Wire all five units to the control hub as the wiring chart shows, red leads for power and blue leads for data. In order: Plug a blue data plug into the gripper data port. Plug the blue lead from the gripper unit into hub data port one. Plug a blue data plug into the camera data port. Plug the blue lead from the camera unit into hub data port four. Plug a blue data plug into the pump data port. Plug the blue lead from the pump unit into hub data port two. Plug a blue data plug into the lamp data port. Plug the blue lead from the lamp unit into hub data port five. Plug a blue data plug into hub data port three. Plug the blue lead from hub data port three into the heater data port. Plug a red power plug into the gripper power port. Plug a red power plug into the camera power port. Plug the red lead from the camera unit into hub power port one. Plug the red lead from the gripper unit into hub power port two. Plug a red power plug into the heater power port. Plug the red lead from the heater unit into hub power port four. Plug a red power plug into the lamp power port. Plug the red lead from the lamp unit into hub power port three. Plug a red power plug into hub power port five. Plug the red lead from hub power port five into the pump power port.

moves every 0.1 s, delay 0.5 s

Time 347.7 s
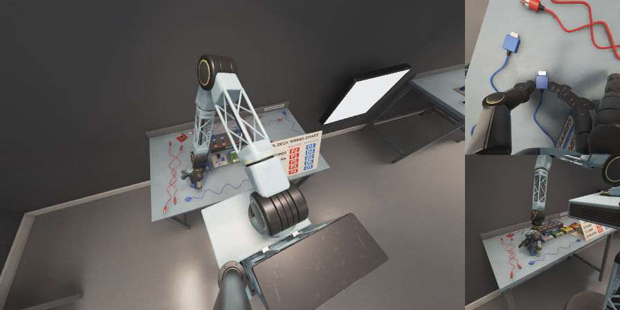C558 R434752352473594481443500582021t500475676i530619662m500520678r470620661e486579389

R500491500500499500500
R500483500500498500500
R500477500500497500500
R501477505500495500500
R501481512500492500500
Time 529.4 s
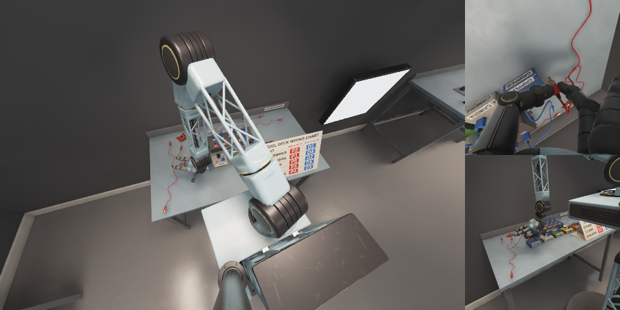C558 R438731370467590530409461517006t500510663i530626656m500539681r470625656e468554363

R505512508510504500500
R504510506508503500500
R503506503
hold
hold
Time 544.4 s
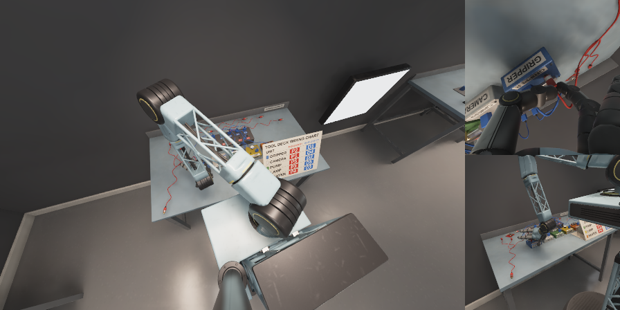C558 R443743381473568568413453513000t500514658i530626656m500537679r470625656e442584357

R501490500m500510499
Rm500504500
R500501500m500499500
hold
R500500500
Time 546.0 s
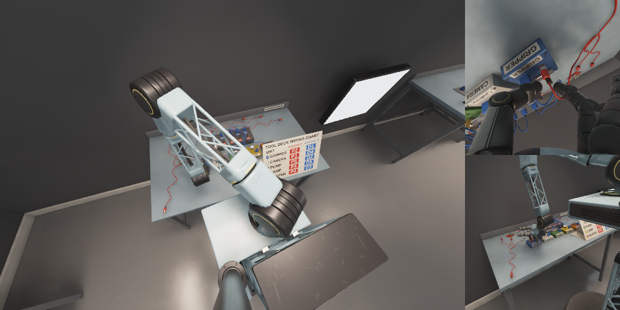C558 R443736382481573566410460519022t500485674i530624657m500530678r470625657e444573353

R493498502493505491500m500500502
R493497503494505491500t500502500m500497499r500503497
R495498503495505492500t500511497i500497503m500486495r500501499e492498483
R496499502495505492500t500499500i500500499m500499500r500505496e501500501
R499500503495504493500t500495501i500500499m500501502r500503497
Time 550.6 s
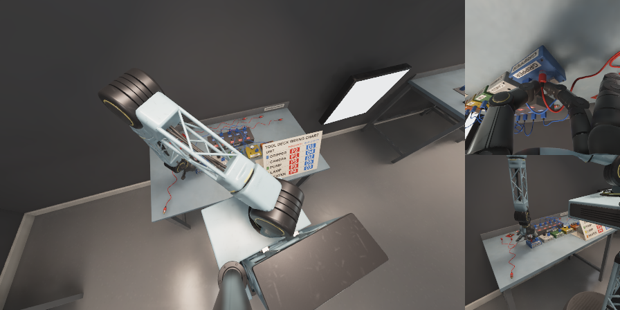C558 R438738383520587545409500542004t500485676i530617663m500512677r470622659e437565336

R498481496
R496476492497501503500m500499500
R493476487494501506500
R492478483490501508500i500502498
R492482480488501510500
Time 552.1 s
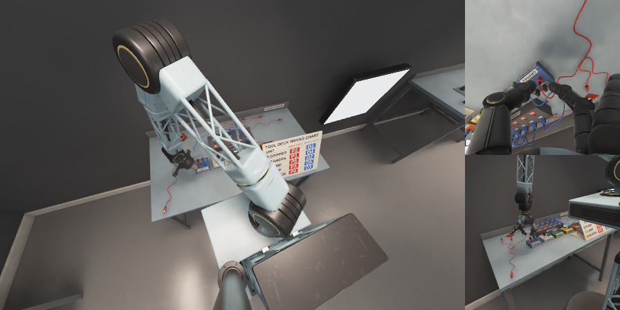C558 R431720370502597524411491545022t500476676i530623659m500521678r470624657e459541340

R488502473487501512500e517501519
R485509469486501511500e503507512
R485512466486501511500e492511506
R482514463485501513500e486515505
R485515464485501513500e485518506
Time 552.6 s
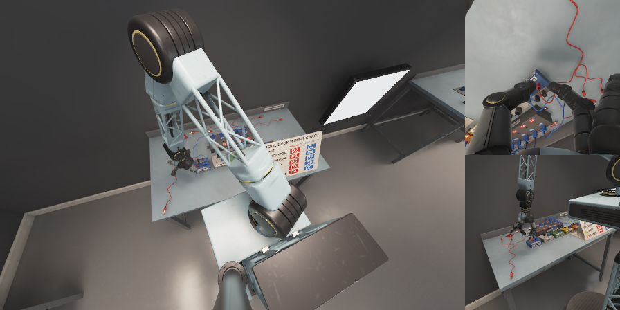C558 R430717366496599516412488546022t500476676i530623659m500521678r470624657e466538344

R485514467487501512500
R486514467487501512500
R485514468487501512500
R485514468486501512500e494532525
R485514467486501512500
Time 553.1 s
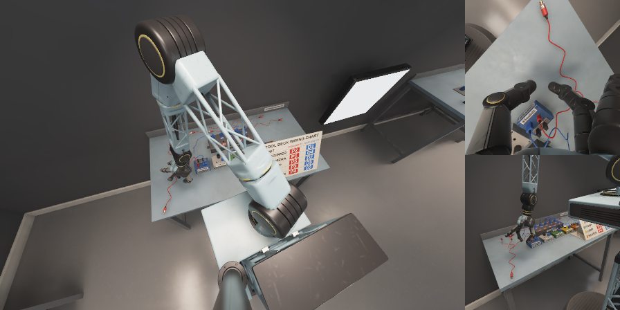C558 R420722347474596491416482552022t500476676i530623659m500521678r470624657e466542348

R486515467487501511500
R486516469487499511500
R488517474487496510500
R491519481488493508500
R493520485489490507500
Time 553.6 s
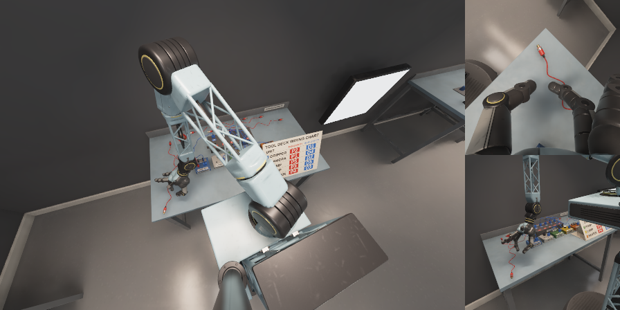C558 R412728330454584471422478558022t500476676i530623659m500521678r470624657e459554355

R493521486489488507500
R493521487489488506500
R494520488490488506500
R495517489491490505500
R495513491493492504500
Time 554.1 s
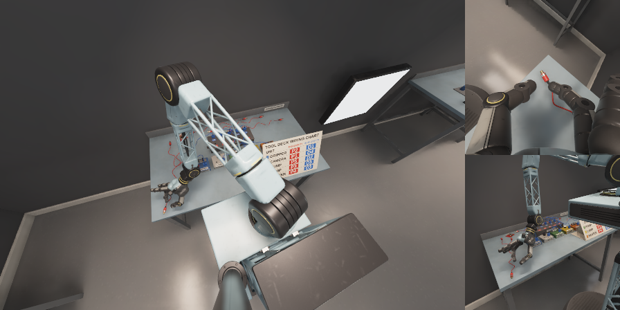C558 R405737315445567451421477557022t500476676i530623659m500521678r470624657e457575368

R497509494495495503500
R499505497
R500502499499499500500
hold
hold
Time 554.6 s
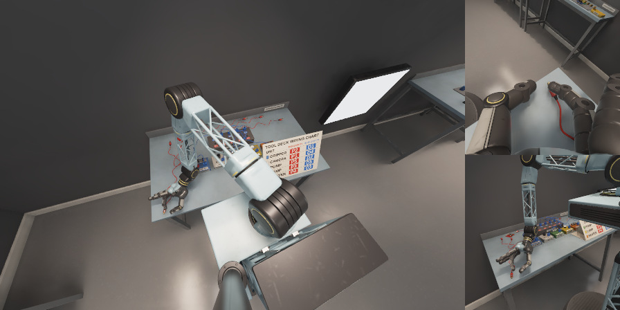C558 R402746309450553431414477545022t500476676i530623659m500521678r470624657e454596374

Rt500516498i500505495m500510500r500502498
Rt500526489m500513501
Rt500526488m500513501
Rt500523487m500514501
Rt500514492m500513501
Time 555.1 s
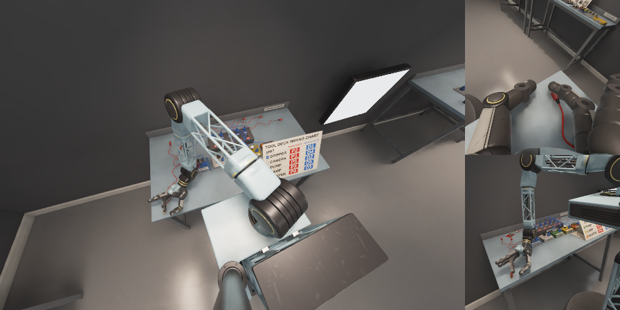C558 R401748307453548426412477542022t500476676i530623659m500521678r470624657e452602374

Rt500509495m500513500
Rm500512499
Rm500511499
hold
hold
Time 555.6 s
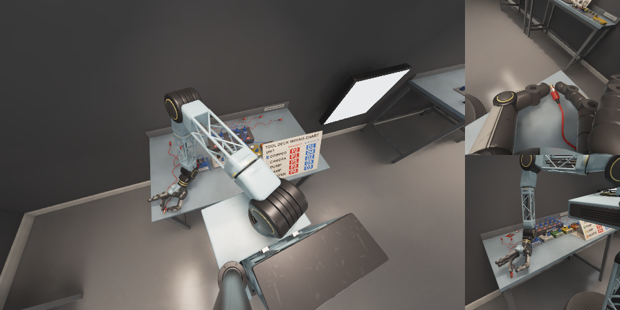C558 R401748307453548426412477542011t500502666i530624658m500535679r470626655e452602374

hold
hold
R500501500
R499503500
R498506500
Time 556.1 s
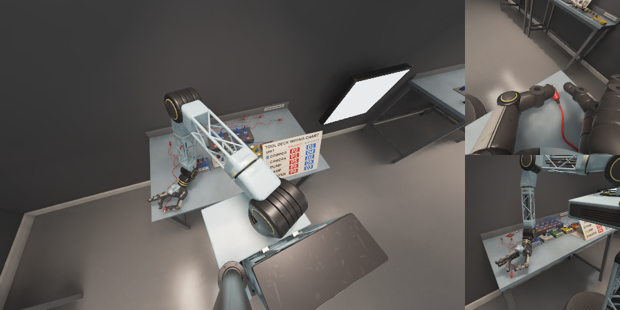C558 R401748307453548426412477542020t500510661i530624658m500554679r470626655e452602374

R497508501
R497509500
R497510500
R497509501
R498508501
R498507500
R498505500
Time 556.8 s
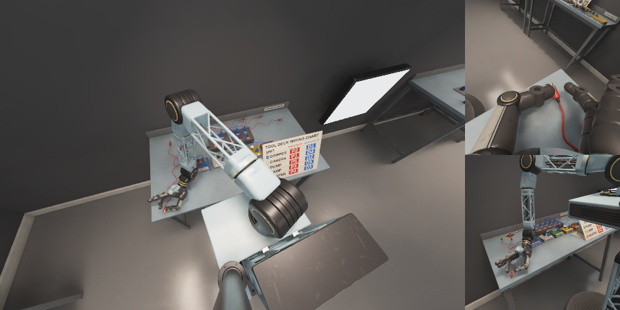C558 R400750308453548426412477542021t500510661i530624658m500554679r470626655e452604374

hold
hold
R501500500
hold
hold
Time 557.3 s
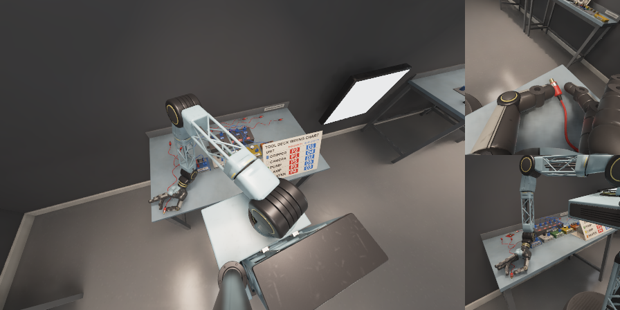C558 R398755308453548426412478542021t500510661i530624658m500554679r470626655e451609374

R500500500
hold
R500501500
R500502500
hold
R500501500
R501501500t500499502
R500500500t500497504
Rt500496506
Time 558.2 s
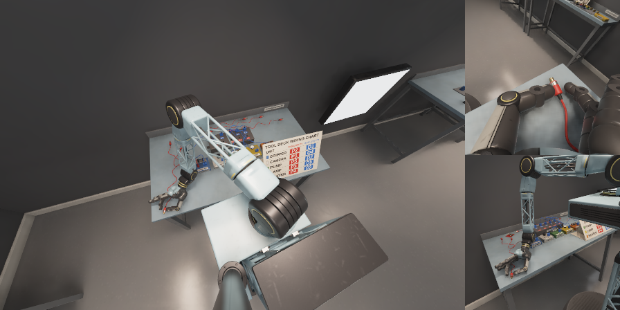C558 R398756308453548426412477542021t500510661i530624658m500554679r470626655e451610374

R500500500t500495506
Rt500494507
Rt500492506
Rt500491506
Rt500490505
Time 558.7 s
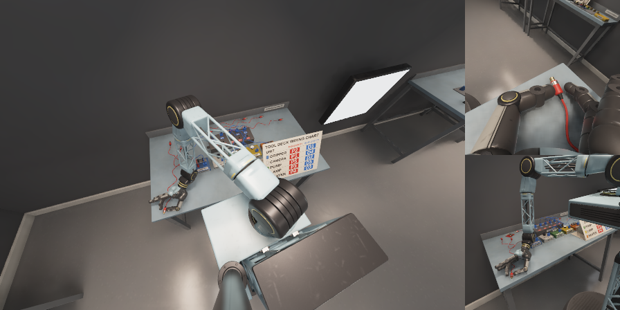C558 R398756308453548426412477542020t500511661i530624657m500554679r470626655e451610374

Rt500489504
Rt500489503
Rt500490502
Rt500493502
Rt500497502
Rt500500502
Rt500493506
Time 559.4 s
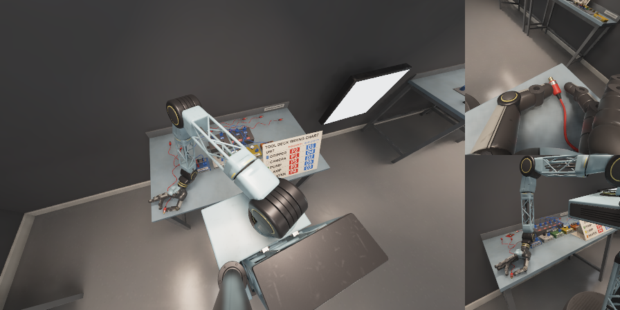C558 R398756308452548426412477542024t500507664i530624657m500554679r470626655e451610374

Rt500504501
Rt500506501
Rt500508500
Rt500507500
Rt500503501
Rt500497502
Rt500490503
Rt500489503
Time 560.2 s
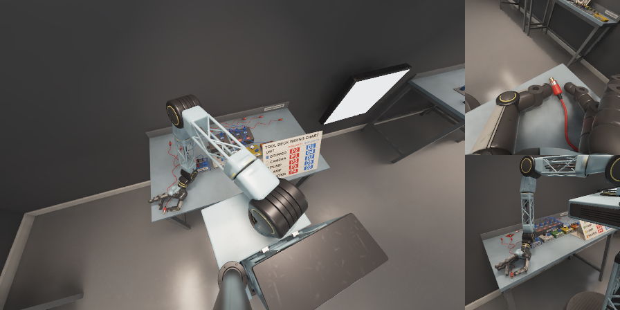C558 R398756308453548426412477542023t500508664i530624657m500554679r470626655e451610374

hold
Rt500493503
hold
hold
R501501499500500498500
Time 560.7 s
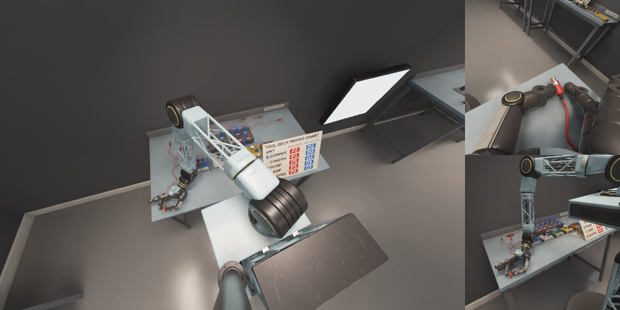C558 R398756308453548426412477542017t500514664i530624657m500554679r470626655e451610374

R501501499500500497500
R501501499500500496500
R500501500500500496500
hold
hold
hold
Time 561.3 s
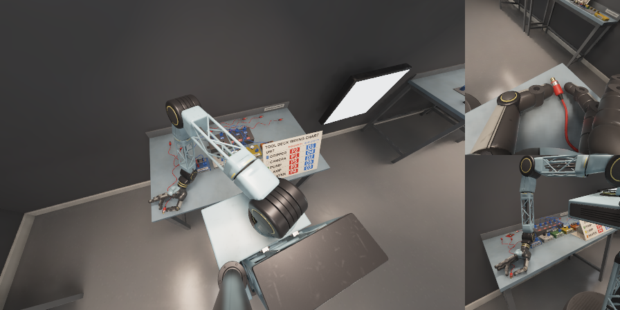C558 R398756308453548426412478542023t500508663i530624657m500554679r470626655e451610374

Rm500485500
Rm500487501
Rm500488501
Rm500489501
Rm500488500
Rm500487499
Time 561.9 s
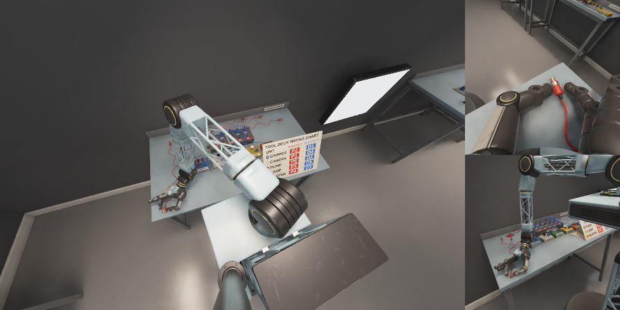C558 R398756308455550426411481542023t500507664i530624657m500554679r470626655e449608372

Rm500489499
Rm500491499
hold
hold
R502501499
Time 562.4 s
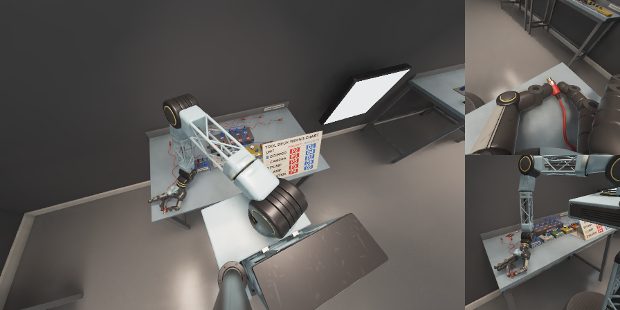C558 R397756308455550426411481542009t500507664i530624657m500539680r470626655e449608372

R502500499
R501499499
R501498499m499494499
R501496500
R500495500t500502499
R500493500
R500492500
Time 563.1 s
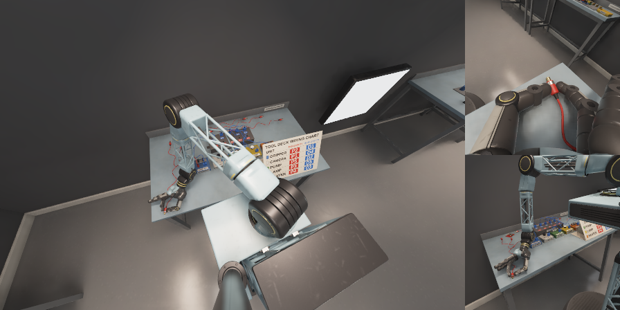C558 R398755308455550426411481542009t500504666i530625657m500537680r470626655e449607373

R500492501
R500494500
R500497500
hold
hold
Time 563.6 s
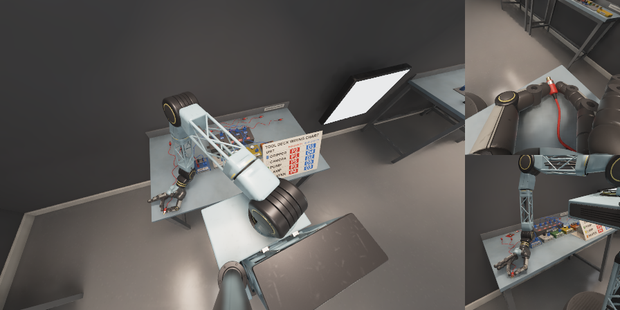C558 R398753308455550426411482542010t500503667i530625657m500536680r470626655e450605372

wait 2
Rt500512490
Rt500513490
Rt500511491
Rt500505496m500492498
Rt500502499m500490498
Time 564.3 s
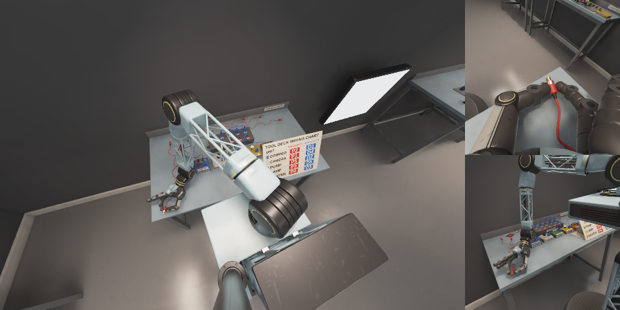C558 R398751308455550426411482542010t500503667i530625657m500536680r470626655e450603372

hold
hold
hold
hold
hold
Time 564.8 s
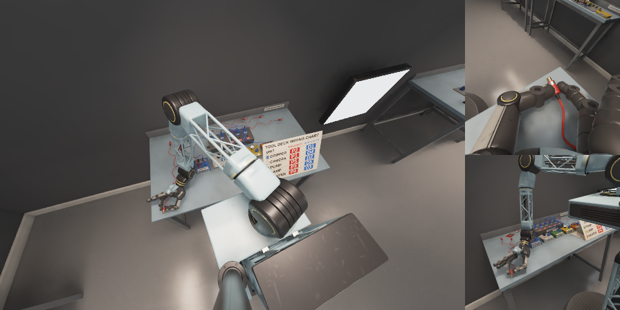C558 R398751308455550426411482542005t500511661i530625657m500539681r470626655e450603372

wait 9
Rt500491506m500499500
Rt500487509m500499500
Rt500483511m500501500
Rt500491506m500501500
Rt500502499
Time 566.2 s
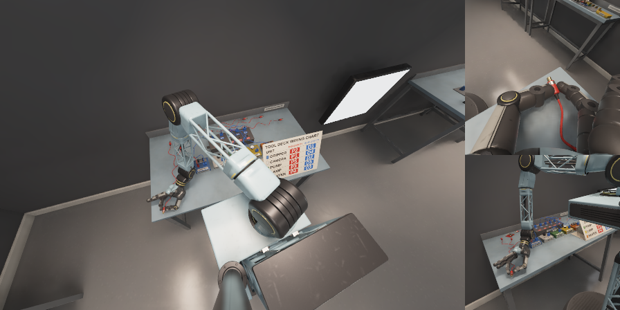C558 R398751308455550426411482542005t500510662i530625657m500538680r470626655e450603372

Rt500508495
Rt500509495
Rt500506496
hold
hold
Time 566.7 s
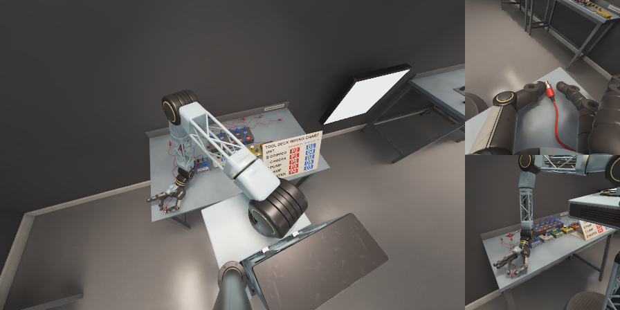C558 R398751308455550426411482542019t500496671i530625657m500538680r470626655e450603372

Rt500506495m500510499
hold
Rm500510499
Rm500510498
hold
Rm500505499
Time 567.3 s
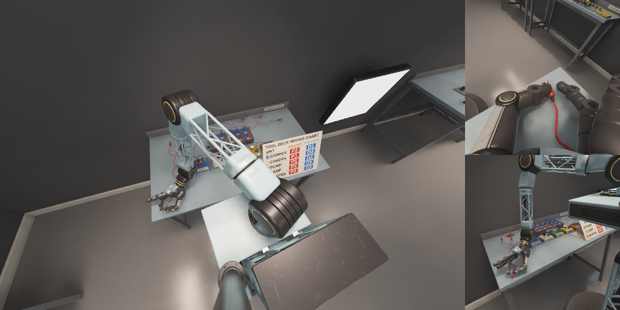C558 R398751308455550426411482542011t500505666i530625657m500538680r470626655e450603372

hold
hold
hold
R502501499499501500500
R503503498499502500500
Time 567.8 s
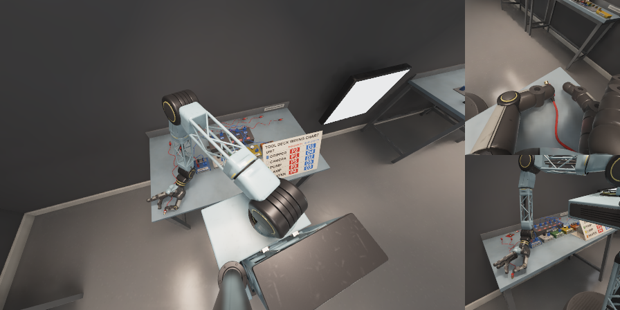C558 R398751308455550426411482542020t500510661i530625657m500553678r470626655e450603372

R504505497500503500500
R504505497500504500500
R503506497
R501506499500502500500
R499506500
R499505500e497504498
R500503500
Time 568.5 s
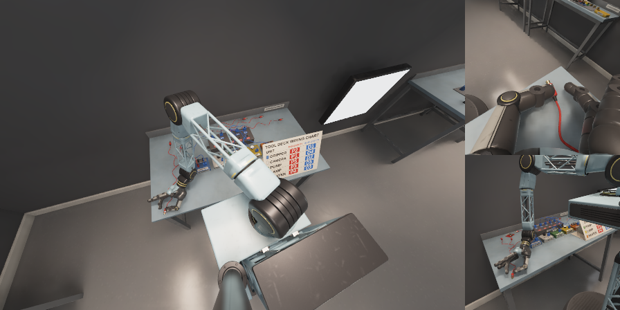C558 R399752307453550427412482544021t500510661i530625657m500554678r470626655e451605374

hold
hold
R500500500
R499501500
R499501501
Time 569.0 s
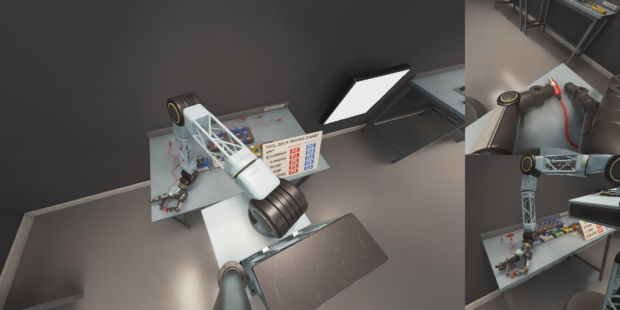C558 R399755307451550428414482547021t500510661i530625657m500554678r470626655e452608375

R499500501
hold
hold
hold
R500501499
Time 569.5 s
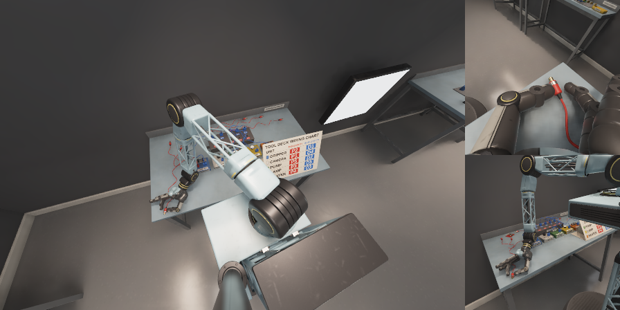C558 R399755307451550429414482547021t500510661i530625657m500554678r470626655e452608375

hold
hold
R500500500
hold
hold
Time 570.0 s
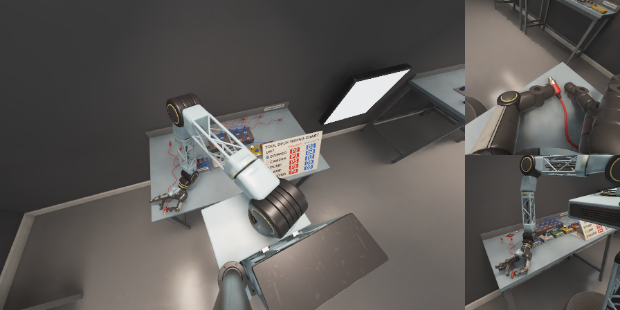C558 R399756307451550429414482547021t500510661i530625657m500554678r470626655e452608375

hold
Rm500485500
Rm500488501
Rm500488501
Rm500490501
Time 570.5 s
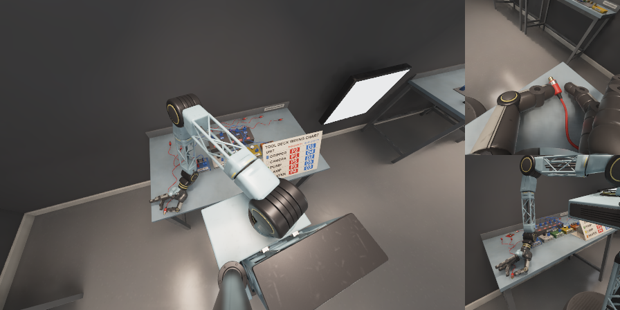C558 R399756307451550429414482547021t500510661i530625657m500554678r470626655e452609375

Rm500489501
Rm500489501
Rt500499501m500490500
Rt500498503
Rt500497505m500491499
Rt500497505
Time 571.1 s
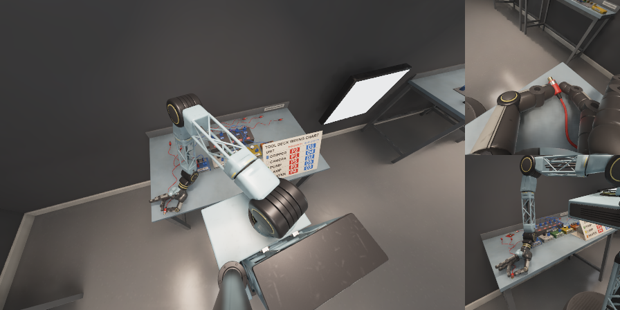C558 R398756307451550429414482547010t500510661i530625656m500544679r470626655e452609375

Rt500498505
Rt500499503
Rt500499502
R500501499t500498500
R500500499t500498499
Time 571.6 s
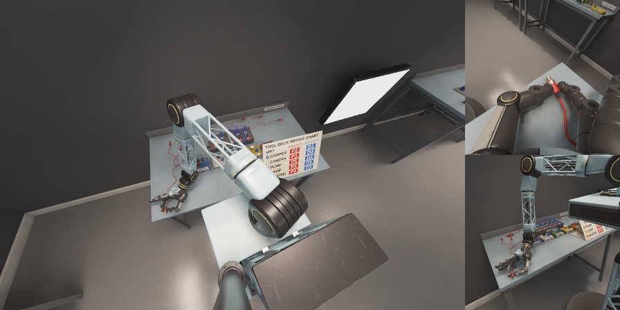C558 R398756307450550429414481547009t500508664i530625656m500540681r470626655e452609375

R500499499
R501498500t500499499m500493499
R500496500t500500498
R500495500
hold
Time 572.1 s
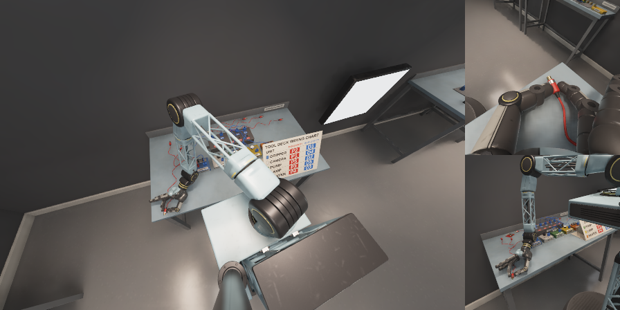C558 R399755307451550429414482547008t500508666i530625656m500540681r470626655e452608375

hold
hold
Rt500500499m500486498
hold
Rt500500499
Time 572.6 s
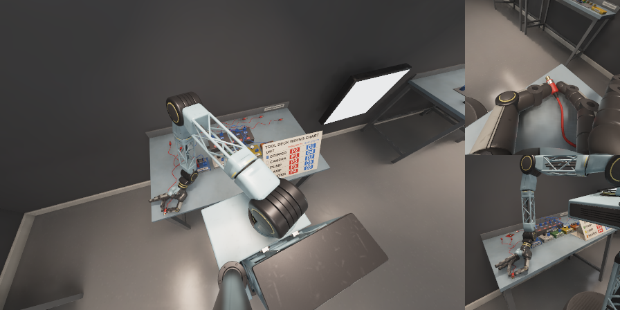C558 R399754307451550429414482547009t500505665i530625656m500537681r470626655e452607375

Rt500501498m500490498
Rt500501498
Rt500501498
Rt500500498
hold
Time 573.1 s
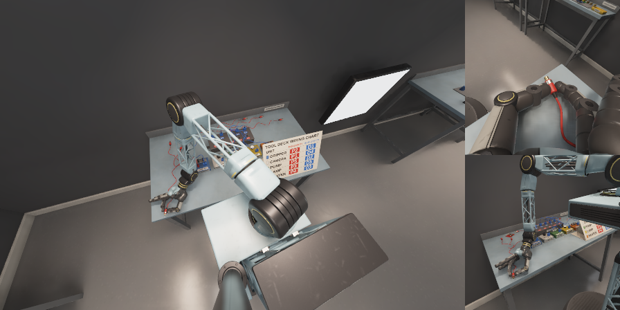C558 R399754307451550429414482547007t500503665i530625656m500534681r470626655e452607375

hold
R502495501501501499500
R504489503503501499500
R505482505505502498500
R506477507506502497500e504465495
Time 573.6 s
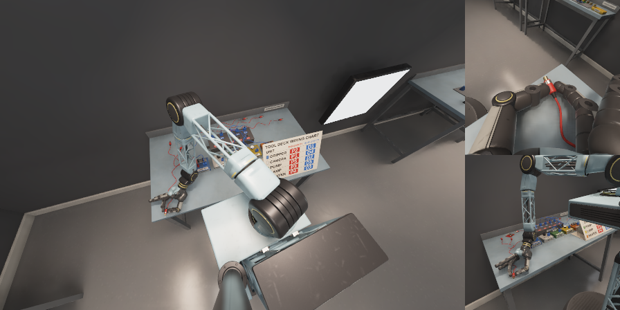C558 R399754307451550429414482547007t500502664i530625656m500532681r470626655e452607375

R507475509507502497500
R509475510508502496500
R511477511509502495500
R512478513509502494500e504457482
R514482515510502492500
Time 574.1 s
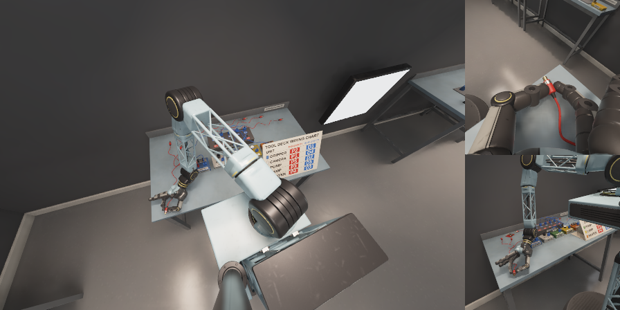C558 R400749308450555432414482548007t500501663i530625656m500531681r470626655e453600375

R515484517510502491500
R516484517511501491500
R516485517511502490500
R515485517511502490500
R516485517511501490500
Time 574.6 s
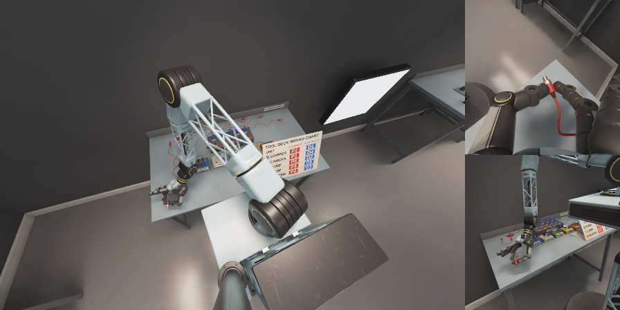C558 R405738314453567443415482549007t500501663i530626656m500531681r470626655e457578370

R517486517511501490500
R516486517511502490500
R515486517512502490500
R515486517512501490500
R515486517511501490500
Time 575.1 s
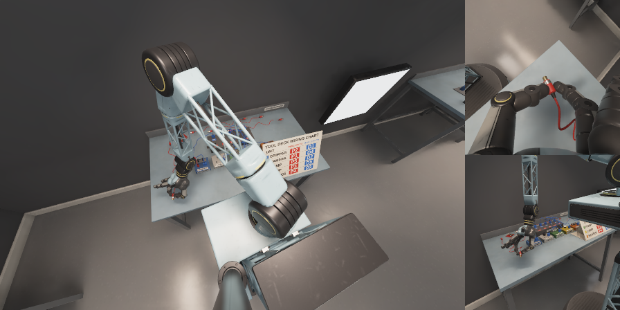C558 R415729325464585461414487550007t500501663i530626656m500531681r470626655e459558358

R515486517511502490500
R514487515511502491500e486484454
R512488514510501492500
R513490515510501492500e483493452
R513490515510502491500e482496449
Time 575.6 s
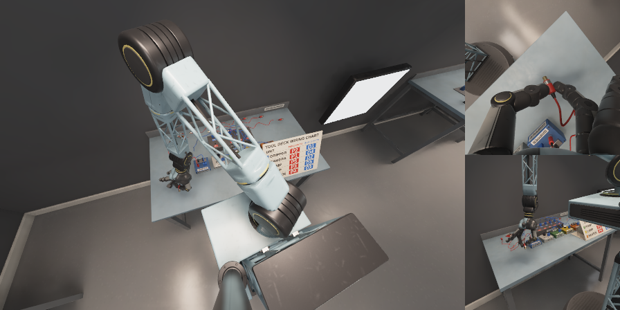C558 R424721334479596480414492551007t500501663i530626656m500531681r470626655e459543342

R514490515511502492500
R516493517511502493500e486501463
R518498519511502495500
R519504520510501497500
R519507520510501499500
